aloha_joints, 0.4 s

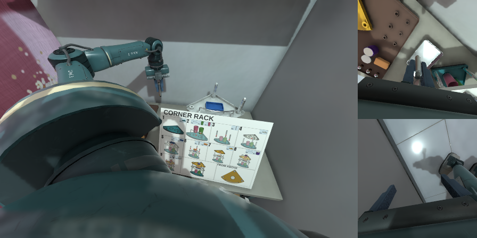R joints -14 24 -41 31 -129 8 -36, 32 -377 443, 1 -3 -100, -53 85 -3, 110. L joints 68 92 -69 87 -89 89 -119, 358 585 1023, 1 0 -100, 92 -40 1, 15. Torso joints 457. Base. Head 52 46. Camera 79 63 1386, 43 55 -72, 78 -62 0
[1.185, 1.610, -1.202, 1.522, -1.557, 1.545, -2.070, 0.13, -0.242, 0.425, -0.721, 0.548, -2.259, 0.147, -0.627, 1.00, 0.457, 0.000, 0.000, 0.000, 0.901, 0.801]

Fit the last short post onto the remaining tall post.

[1.245, 1.501, -1.109, 1.638, -1.584, 1.706, -1.700, 0.00, -0.242, 0.425, -0.721, 0.548, -2.259, 0.147, -0.627, 1.00, 0.457, 0.000, 0.000, 0.000, 0.901, 0.801]
